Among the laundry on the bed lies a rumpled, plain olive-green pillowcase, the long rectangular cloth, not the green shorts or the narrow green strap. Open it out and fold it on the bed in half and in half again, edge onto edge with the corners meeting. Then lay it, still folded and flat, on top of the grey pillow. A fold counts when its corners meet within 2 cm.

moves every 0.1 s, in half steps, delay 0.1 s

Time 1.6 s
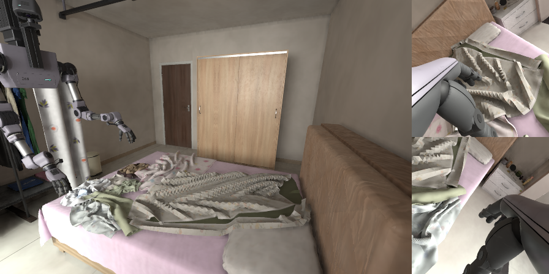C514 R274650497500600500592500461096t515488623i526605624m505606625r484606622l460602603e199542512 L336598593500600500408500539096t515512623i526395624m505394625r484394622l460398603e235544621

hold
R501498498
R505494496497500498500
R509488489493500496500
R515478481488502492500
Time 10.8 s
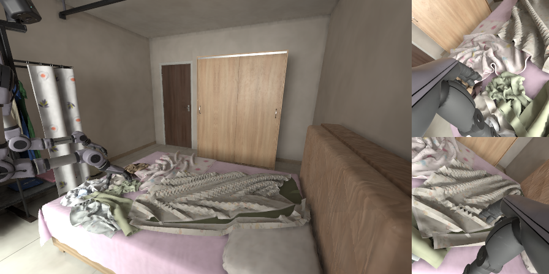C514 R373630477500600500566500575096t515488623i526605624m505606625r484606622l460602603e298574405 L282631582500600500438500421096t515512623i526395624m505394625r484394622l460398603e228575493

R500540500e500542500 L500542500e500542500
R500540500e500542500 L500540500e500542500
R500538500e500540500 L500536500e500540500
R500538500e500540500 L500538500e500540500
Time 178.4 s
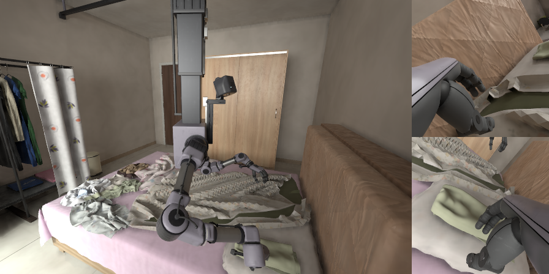C514 R559686407507599512552486584044t514517624i523576625m505577625r487577622l466577610e473609374 L607664546529590467440543567046t514484624i523423625m505423625r487423622l466422610e502653582

R545494527496534505500
R547494523495534504500
R547496520495532504500
R548496524495532504500
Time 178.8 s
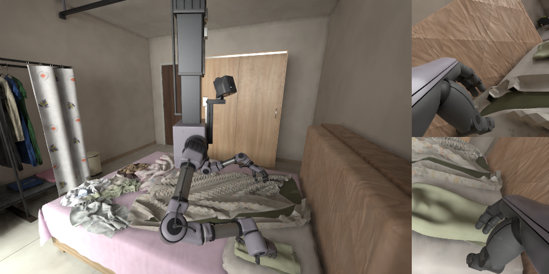C514 R568685411505599508569490571044t514517624i523576625m505577625r487577622l466577610e472621382 L607663547529590467440543567046t514484624i523423625m505423625r487423622l466422610e502653582

R549498526495534504500
R548498524495534504500
R548498521494532505500
R548498517494532505500
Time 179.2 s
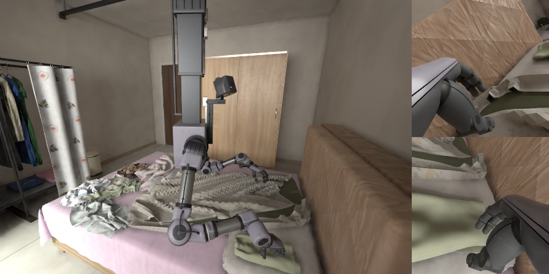C514 R578685416504600505585494552044t514517624i523576625m505577625r487577622l466577610e476638399 L607663547529590468440543567046t514484624i523423625m505423625r487423622l466422610e502653582

R546500515495532504500i500499500m500499500
R547504513496532505500
R547506510496532505500t501501500m500499500r500499500
R550510507496534505500l500499500
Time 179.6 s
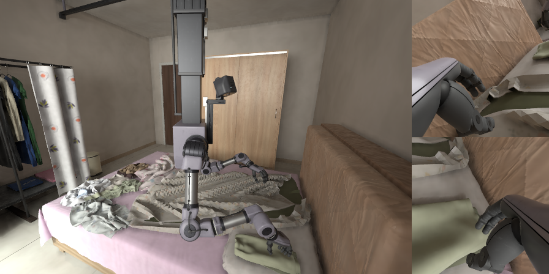C514 R588685419501600501595499531044t514517624i523576625m505576625r487577622l466577610e486649417 L607664547529590468440543567046t514484624i523423625m505423625r487423622l466422610e502653582

R551512505498532507500t500502500i500499500m500499500r500498500
R552516499499532506500t500504500i500498500l500499500
R551516492499534506500t500501500i500499500
R548518491498534507500t500503500i500498500m500499500l500499500
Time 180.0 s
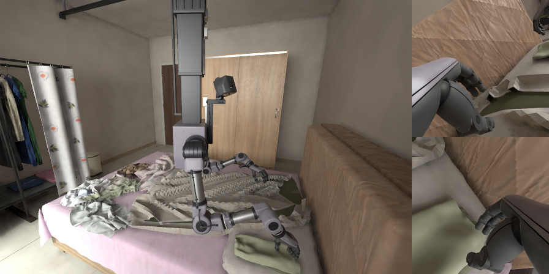C514 R599687420496600501600504506040t515519624i523575625m505575625r487575622l466576610e499653431 L607663547529590468440543567046t514484624i523423625m505423625r487423622l466422610e502653582

R550518493498532507500t500501500i500499500r500499500
R549516496499530506500t500504500i500498500l500498500
R544514495498526504500t500499500i500501500m500499500
R525510497498516501500i500501500
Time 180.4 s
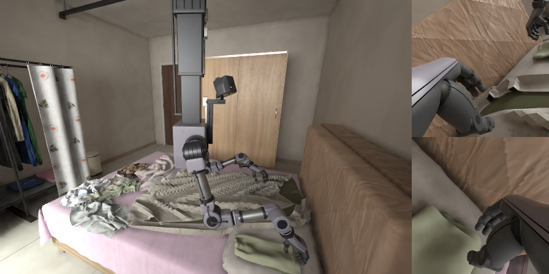C514 R610691419492600503598509482037t515522624i523573625m505574625r487574622l466575610e512652438 L607664547529590468440543567046t514484624i523423625m505423625r487423622l466422610e502653582

R509504498
hold
hold
hold
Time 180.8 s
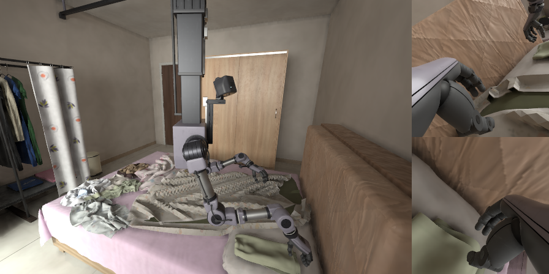C514 R613692418491600503596509475038t515520624i523574625m505573625r487574622l466574610e515651440 L607664547529590467440543567046t514484624i523423625m505423625r487423622l466422610e502653582

hold
R498514497501498504500i500499500r500499500
R495528496502498509500t500501500m500499500
R496534498503498510500t500504499i500498500
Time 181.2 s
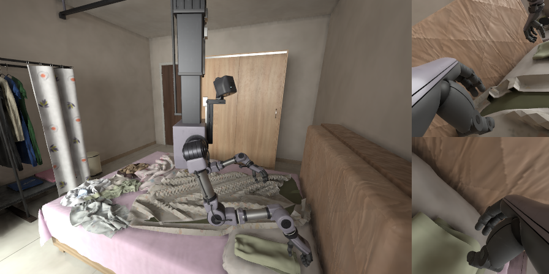C514 R613693418490599503596510475038t515520624i523574625m505573625r487574622l466574610e516650440 L607663547529590467440543567046t514484624i523423625m505423625r487423622l466422610e502653582

R496534498503496510500t500501500i500499500l500499500
R498530497502496509500
R498522497500498507500
R499514498
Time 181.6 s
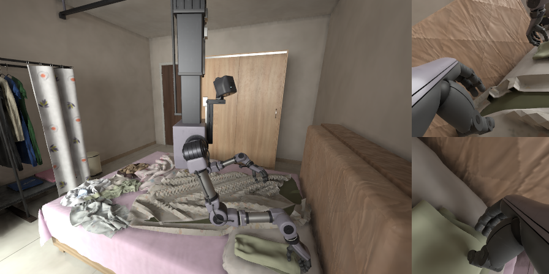C514 R612700418483598504596518478035t515522624i523572625m505572625r487573622l466573610e518649439 L607663547529590467440543567046t514484624i523423625m505423625r487423622l466422610e502653582

hold
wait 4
R497502500
Rm500500501
hold
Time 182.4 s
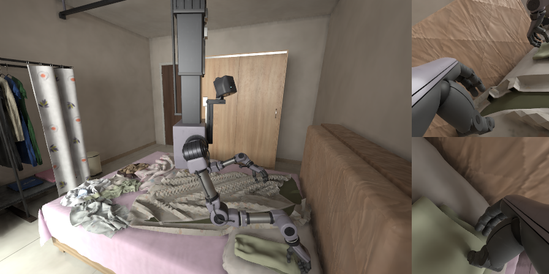C514 R611701417481598504596519478036t515521624i523572625m505572625r487573622l466573610e519649439 L607663547529590467440543567046t514484624i523423625m505423625r487423622l466422610e502653582

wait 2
R498506501501498502500
R496510501i500501500
R496512501
R498512501m500500499
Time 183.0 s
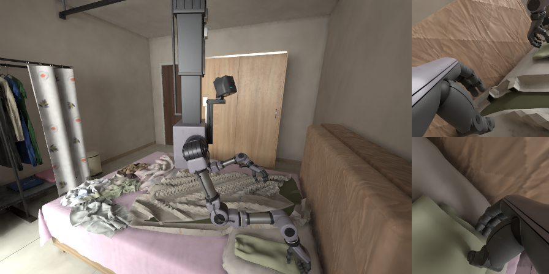C514 R611702417480598504596520479036t515521624i523572625m505572626r487573622l466573610e519649439 L607663547529590467440543567046t514484624i523423625m505423625r487423622l466422610e502653582

R501510502i500499500
R501510502
R500512500
R498514501i500501500
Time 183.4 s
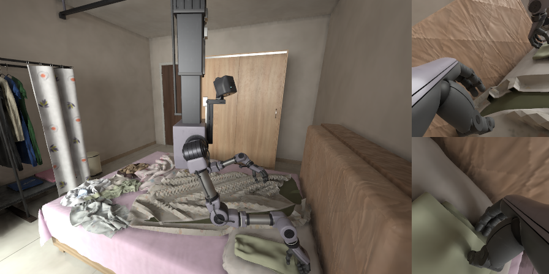C514 R611704417481598504596520479035t515521624i523571625m505572625r487573622l466573610e519649439 L607663547529590467440543567046t514484624i523423625m505423625r487423622l466422610e502653582

R498500501m500501501
Ri500503501
hold
hold
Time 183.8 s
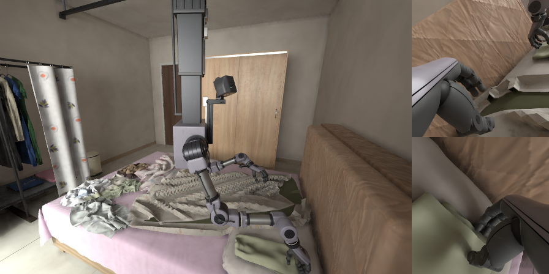C514 R611704417481598504596520479036t515521624i523572625m505573626r487573622l466573610e519649439 L607664547529590467440543567046t514484624i523423625m505423625r487423622l466422610e502653582

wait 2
R497504502t500501500i500499500m500498499r500499500
R494504502501502502500t500505500i500495500m500495500r500495500l501496500
Rm500495500
Rt500506500i499494500m500494500r501494500l501495500
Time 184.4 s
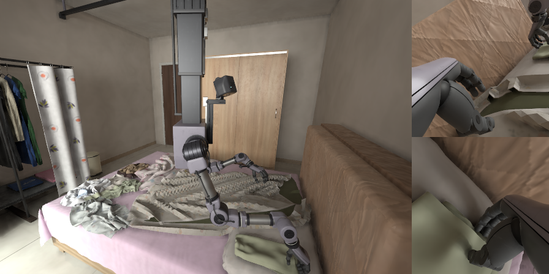C514 R611705417480598505595520478031t515524624i523570626m505570626r487570622l467571610e519649439 L607663547529590467440543567046t514484624i523423625m505423625r487423622l466422610e502653582

R496502501t500507500i499494500m500494500r500495500l501494500
R496502501t500505500i499494500m500494500r500495500
R494502502t501505500i499494500m500494500r500495500l501494500
Rt501505500i499493500m500494500r500495500l501494500
